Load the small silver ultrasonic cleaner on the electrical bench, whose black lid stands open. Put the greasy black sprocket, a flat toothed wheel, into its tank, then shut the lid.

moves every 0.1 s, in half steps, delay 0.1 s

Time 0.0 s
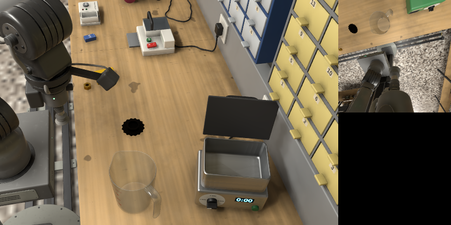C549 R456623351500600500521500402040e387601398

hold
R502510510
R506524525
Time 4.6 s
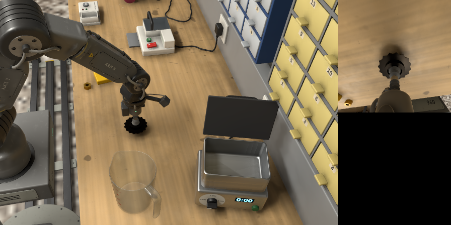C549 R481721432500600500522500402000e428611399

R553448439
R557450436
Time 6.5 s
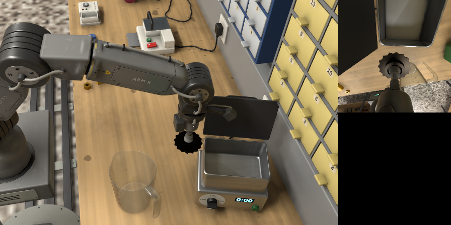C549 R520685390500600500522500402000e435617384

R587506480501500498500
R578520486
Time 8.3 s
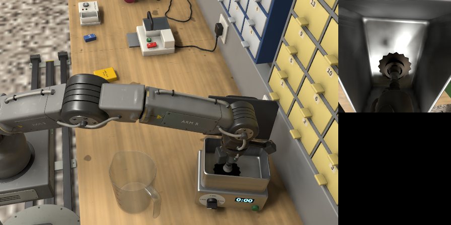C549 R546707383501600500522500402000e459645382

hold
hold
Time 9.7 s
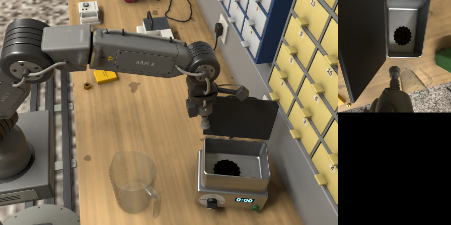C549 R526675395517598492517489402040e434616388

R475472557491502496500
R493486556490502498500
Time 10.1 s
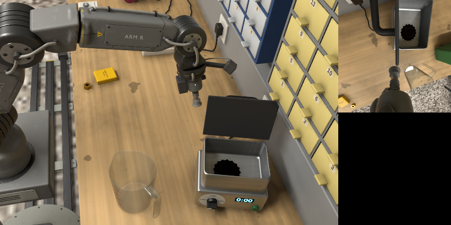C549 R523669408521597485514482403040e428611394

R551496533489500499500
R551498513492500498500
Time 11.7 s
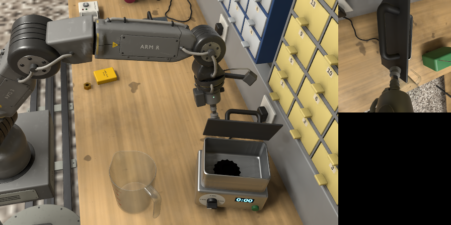C549 R532668391521595477514474404040e436616392

R497552437e499502469
R496562447
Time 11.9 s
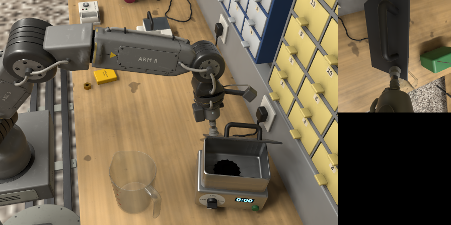C549 R532673383520595478513475404040e435616389

R496568456
R498564472
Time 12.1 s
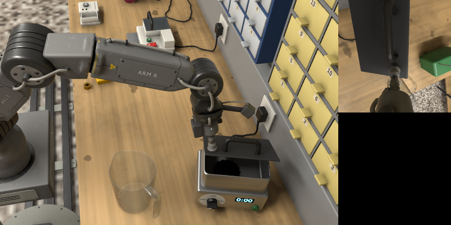C549 R531681378520595478514475404040e435617386

R498554486
R499540493
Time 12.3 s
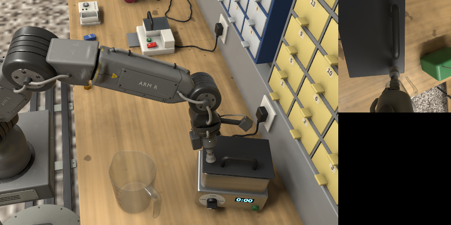C549 R531688375520595478514475404040e436618384

R499526497
R500512500
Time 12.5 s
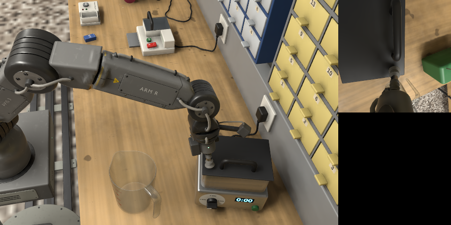C549 R531692374520595478514475404040e437619384

hold
R500502500
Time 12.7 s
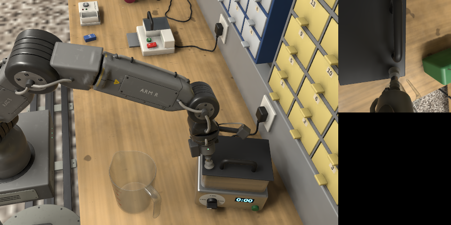C549 R531692374520595478514475404040e437619384

hold
R500498500
R496478503
R488454506
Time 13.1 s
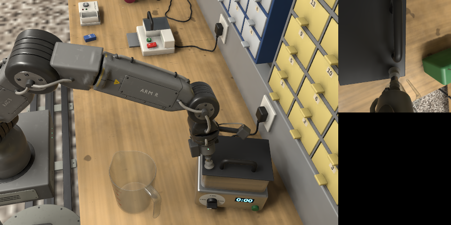C549 R531692374520595478514475404040e437619384

R472430507
R456416508
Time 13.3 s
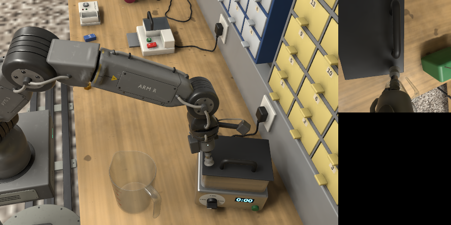C549 R530687375520595478514475404040e435617384

R440416509
R437424507
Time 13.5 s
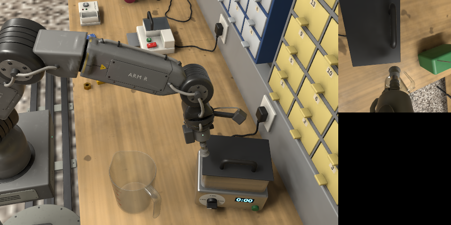C549 R525678376521595478513475404040e429613386

R446440506
R461460503
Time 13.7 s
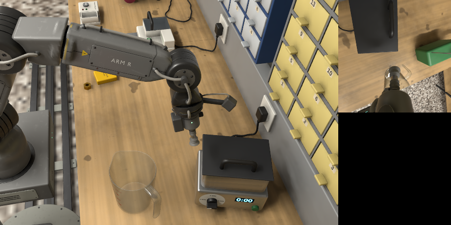C549 R518669377521595478514475404040e421608388

R479480501
hold
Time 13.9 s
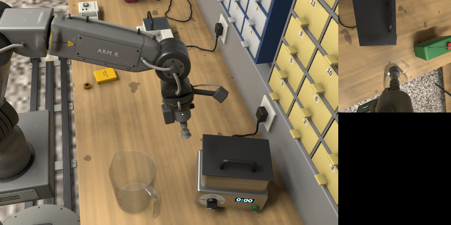C549 R513665377521595478513475404040e416606390

hold
hold
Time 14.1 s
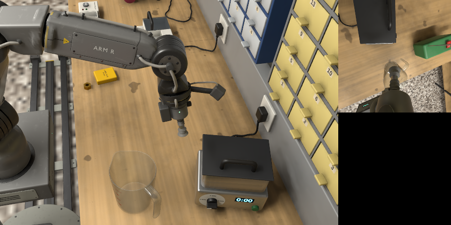C549 R512664377521595478514475404040e415606390

hold
hold
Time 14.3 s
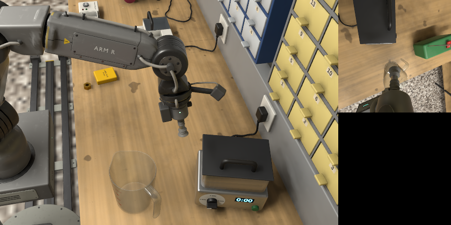C549 R512664377520595478514475404040e416606390

hold
hold
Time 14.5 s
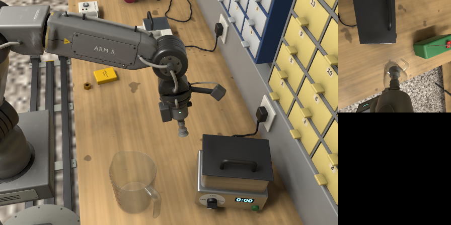C549 R512664377520595478514475404040e416606390

hold
hold
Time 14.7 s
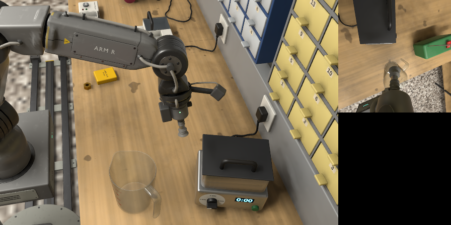C549 R512664377520595478514475404040e416606390

hold
hold
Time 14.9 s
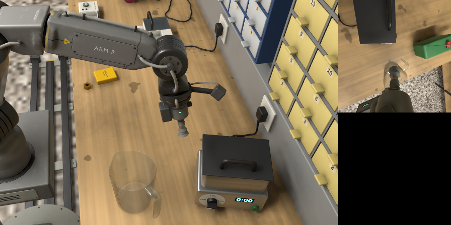C549 R513664377520595478514475404040e416606390

done
